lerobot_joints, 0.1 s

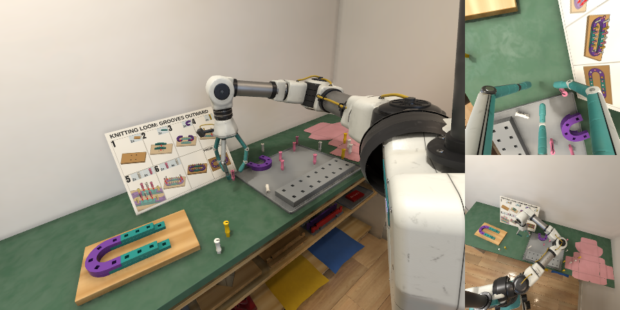R joints 101 61 -78 103 -88 102 -64, 531 -270 879, 1 -2 -100, 28 -96 2, 55, tips 0 -34 200, 30 17 199, -29 17 199. Torso joints 207. Base. Camera 159 288 1271, 48 -76 -44, -87 -49 -11
{"j1.pos": 101.3, "j2.pos": 60.7, "j3.pos": -78.4, "j4.pos": 103.2, "j5.pos": -88.4, "j6.pos": 101.9, "j7.pos": -63.8, "grip.pos": 32, "thumb_x.pos": 0.0, "thumb_y.pos": -34.4, "thumb_z.pos": 199.6, "index_x.pos": 29.5, "index_y.pos": 16.9, "index_z.pos": 199.3, "middle_x.pos": -29.4, "middle_y.pos": 16.9, "middle_z.pos": 199.3, "t1.pos": 207.0, "forward.pos": 0.0, "left.pos": 0.0, "turn_left.pos": 0.0}

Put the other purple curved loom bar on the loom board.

{"j1.pos": 100.5, "j2.pos": 70.9, "j3.pos": -77.4, "j4.pos": 104.6, "j5.pos": -87.9, "j6.pos": 102.4, "j7.pos": -70.9, "grip.pos": 32, "thumb_x.pos": 0.0, "thumb_y.pos": -34.5, "thumb_z.pos": 199.6, "index_x.pos": 29.5, "index_y.pos": 16.8, "index_z.pos": 199.3, "middle_x.pos": -29.4, "middle_y.pos": 16.8, "middle_z.pos": 199.2, "t1.pos": 206.9, "forward.pos": 0.0, "left.pos": -0.2, "turn_left.pos": 0.0}
